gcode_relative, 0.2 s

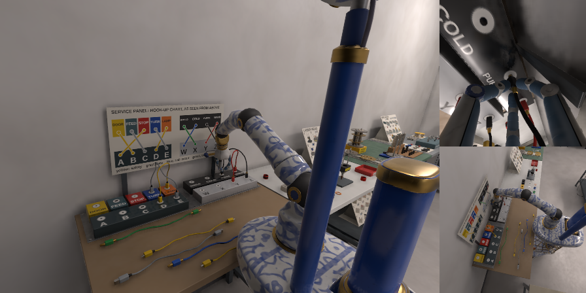R 698 -177 85, 20 -23 -95, 59 -75 30, 15, tips 0 -13 146, 14 7 146, -15 9 146. Base. Camera -284 596 611, 76 -58 -30, -59 -81 6

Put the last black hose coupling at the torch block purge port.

G91 G1 X0.2 Y-0.5 Z3.4 A0.8 B1.1 C0.3 S21.0
M100 (index) 1.6 1.6 -0.1
M100 (middle) -0.9 0.4 -0.4
